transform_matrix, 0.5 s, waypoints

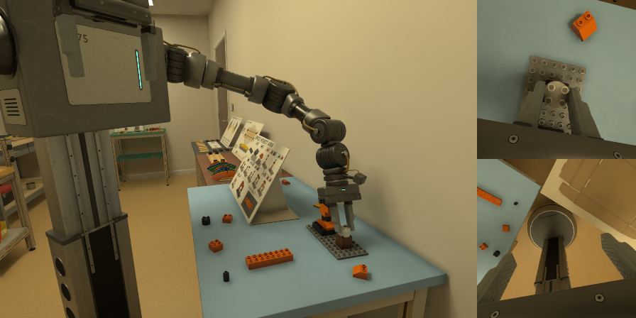R 363 -133 487, 0 0 -100, 0 -100 0, 110. L 622 343 67, 27 -27 -93, -71 -70 0, 30. Camera 739 -378 439, -53 81 -23, 84 54 -3
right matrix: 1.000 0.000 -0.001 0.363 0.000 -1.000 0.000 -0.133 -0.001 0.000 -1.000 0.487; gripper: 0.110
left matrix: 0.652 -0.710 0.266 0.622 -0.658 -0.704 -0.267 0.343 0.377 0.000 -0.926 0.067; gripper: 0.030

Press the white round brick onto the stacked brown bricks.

right matrix: 1.000 0.001 -0.001 0.363 0.001 -1.000 0.000 -0.132 -0.001 0.000 -1.000 0.487
left matrix: 0.653 -0.710 0.264 0.622 -0.658 -0.704 -0.267 0.343 0.375 0.000 -0.927 0.069; gripper: 0.044
